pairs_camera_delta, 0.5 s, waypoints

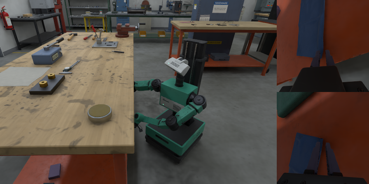R -365 342 1519, -50 86 11, 25 2 97, 15. L -127 394 1429, -58 81 13, 23 1 97, 15. Camera 1280, 1 -87 -49

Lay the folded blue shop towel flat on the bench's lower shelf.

R: position x=+15 y=-74 z=-32 grip=+48 | L: position x=+17 y=-72 z=-32 rotation rx=+0.2 ry=+0.2 rz=-0.1 grip=+39
